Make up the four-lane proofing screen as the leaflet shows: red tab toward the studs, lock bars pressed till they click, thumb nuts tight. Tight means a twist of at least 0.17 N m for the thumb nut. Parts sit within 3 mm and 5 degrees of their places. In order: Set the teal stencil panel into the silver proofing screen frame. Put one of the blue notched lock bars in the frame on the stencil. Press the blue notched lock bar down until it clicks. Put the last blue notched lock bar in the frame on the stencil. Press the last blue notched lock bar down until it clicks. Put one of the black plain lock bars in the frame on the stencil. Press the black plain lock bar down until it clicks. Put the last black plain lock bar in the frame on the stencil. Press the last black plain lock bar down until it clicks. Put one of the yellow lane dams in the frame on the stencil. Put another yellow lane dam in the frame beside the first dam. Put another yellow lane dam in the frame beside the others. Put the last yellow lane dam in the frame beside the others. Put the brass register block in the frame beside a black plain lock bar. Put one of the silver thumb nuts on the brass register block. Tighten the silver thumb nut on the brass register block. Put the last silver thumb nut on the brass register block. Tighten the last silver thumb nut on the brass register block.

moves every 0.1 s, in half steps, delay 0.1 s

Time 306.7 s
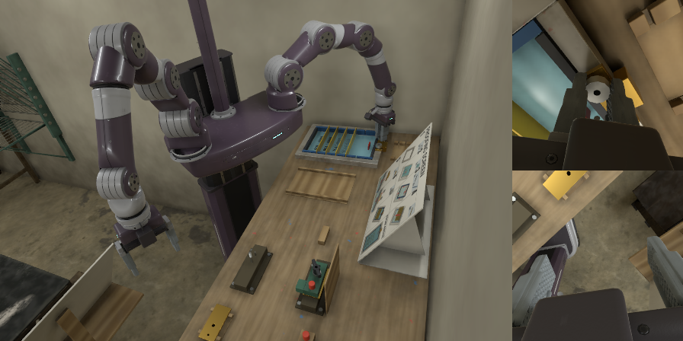C536 R418653386500600500419500442094e424543430 L603715576498600500532500405022e573597561

L498498499500580500500
L498498499498578499500
L498498499498578499500
L499498502500578500500
L499498502500578500500
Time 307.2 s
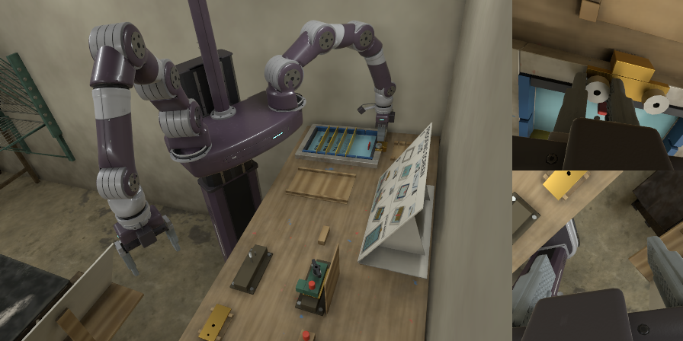C536 R418653386500600500419500442094e424543430 L603715576499600500459500409022e573597561

L500498500500578500500
L500498500500578500500
L498498499500580500500
L497498501500580500500
L497498501500578500500
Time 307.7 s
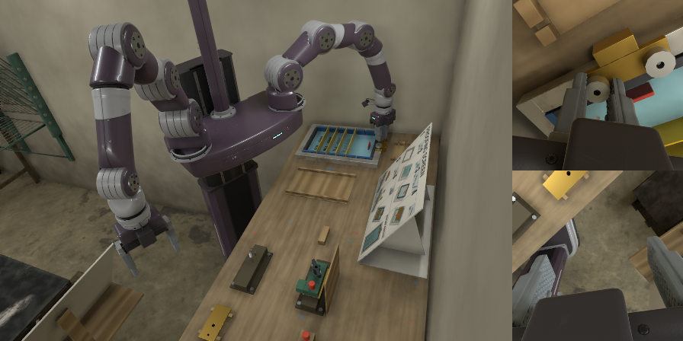C536 R418653386500600500419500442094e424543430 L603715576499600501408500461022e573597561

L497498501500578500500
L498498499500578500500
L498498499499578502500
L498498499499578502500
L498498499500562500500
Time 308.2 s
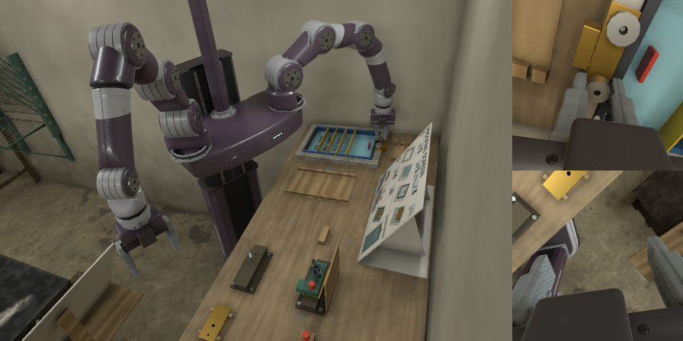C536 R418653386500600500419500442094e424543430 L603715576500600501406499534022e573597561

L497498501500530500500
hold
hold
L497498501500500500515
hold
